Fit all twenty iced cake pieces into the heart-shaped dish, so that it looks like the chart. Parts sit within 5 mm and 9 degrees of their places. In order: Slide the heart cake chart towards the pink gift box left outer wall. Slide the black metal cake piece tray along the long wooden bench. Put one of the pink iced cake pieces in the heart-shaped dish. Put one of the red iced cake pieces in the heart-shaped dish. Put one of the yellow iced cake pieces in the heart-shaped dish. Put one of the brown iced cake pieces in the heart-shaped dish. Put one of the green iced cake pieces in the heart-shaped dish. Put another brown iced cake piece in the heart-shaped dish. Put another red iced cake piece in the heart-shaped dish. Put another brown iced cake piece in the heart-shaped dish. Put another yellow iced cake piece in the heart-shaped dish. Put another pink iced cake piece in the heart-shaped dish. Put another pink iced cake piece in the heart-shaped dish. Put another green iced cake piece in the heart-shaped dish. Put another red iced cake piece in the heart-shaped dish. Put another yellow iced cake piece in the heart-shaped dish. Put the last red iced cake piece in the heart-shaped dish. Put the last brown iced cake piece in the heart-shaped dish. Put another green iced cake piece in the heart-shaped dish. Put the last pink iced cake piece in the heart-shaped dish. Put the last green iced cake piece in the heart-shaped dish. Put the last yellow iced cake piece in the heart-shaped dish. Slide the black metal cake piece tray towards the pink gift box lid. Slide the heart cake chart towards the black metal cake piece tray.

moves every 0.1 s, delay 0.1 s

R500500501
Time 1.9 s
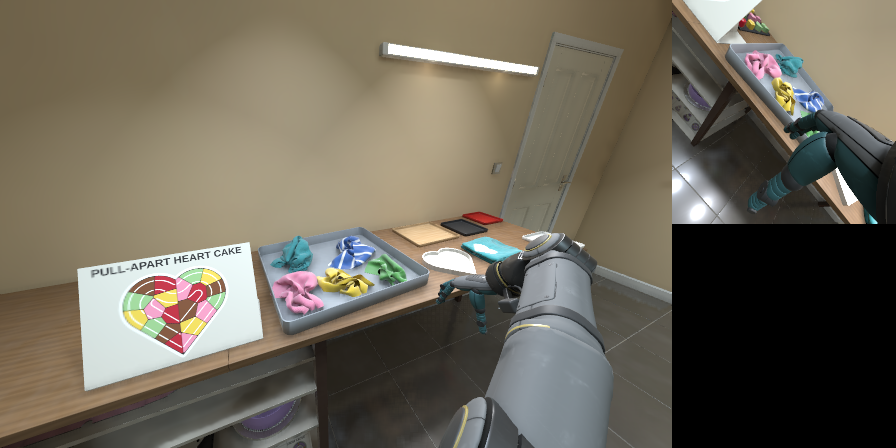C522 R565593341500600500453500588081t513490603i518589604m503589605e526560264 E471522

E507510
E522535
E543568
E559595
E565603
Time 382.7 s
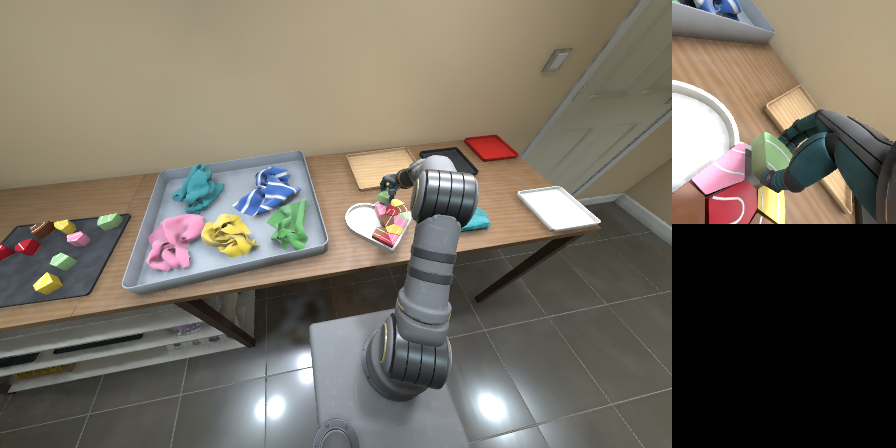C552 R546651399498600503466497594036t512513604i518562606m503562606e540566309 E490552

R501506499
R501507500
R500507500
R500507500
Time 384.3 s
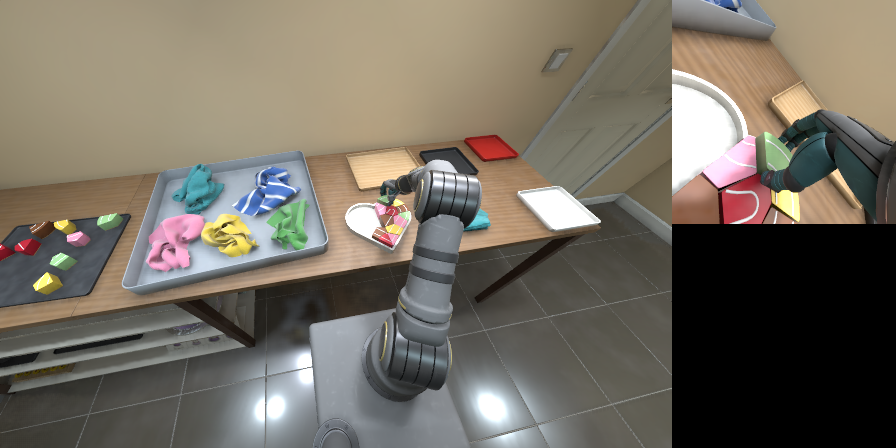C552 R547656398497600503467496594036t512513604i518562606m503562605e542567310 E490552

R501499499
R501500499500499499500
hold
R501501499
R500501500
R500501500
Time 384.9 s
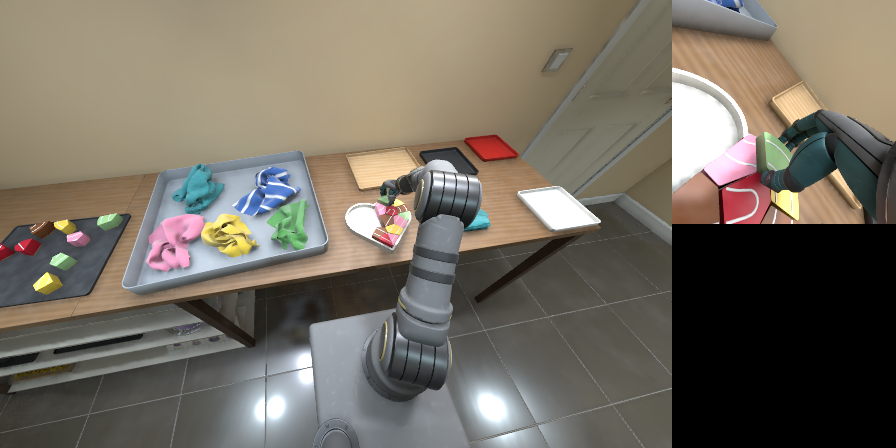C552 R547656398497600503467497594036t512513604i518562606m503562605e542567310 E490552

R500501500
hold
hold
hold
Rt501504500m500498500
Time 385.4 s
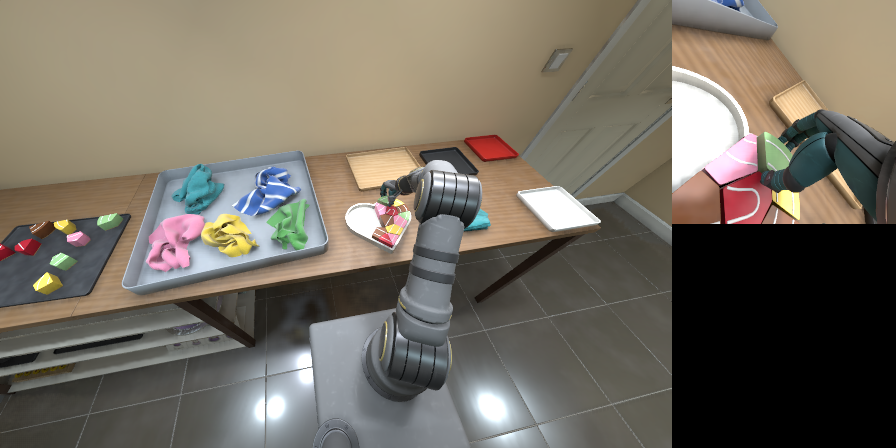C552 R547657397497600503467497594036t512513604i518562606m503562605e542567310 E490552

Rt500501500i500499500m500499500
Rt500499500i500501500m500501500
Rt500499500i500502500
Rt500498500i500502500m500502500
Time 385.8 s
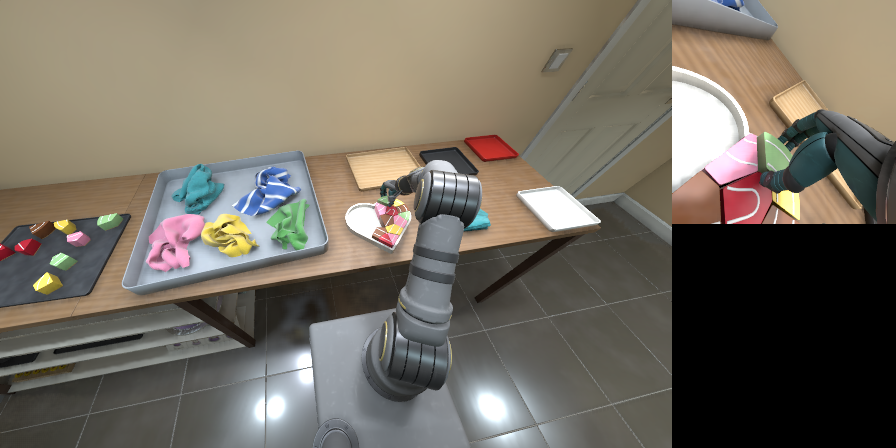C552 R547657397497600503467497594038t512512605i518563606m503563606e542567310 E490552

Rt500498500i500503500m500503500
Rt500498500i500504500m500504500
Rt501500500i500503500
Rt500501500i500501500
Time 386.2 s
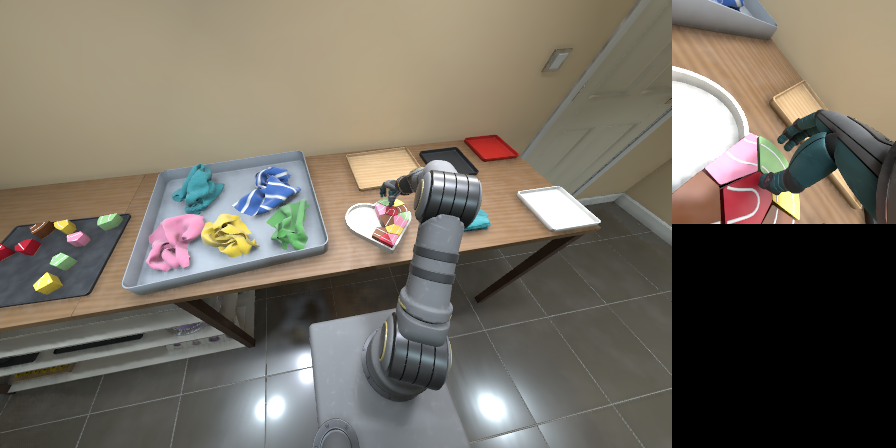C552 R547657397497600503467497594044t512510605i518567606m503566606e542567310 E490552

Rt500501500
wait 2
R500495500
R500489500
R497477499
R492467499m500501500
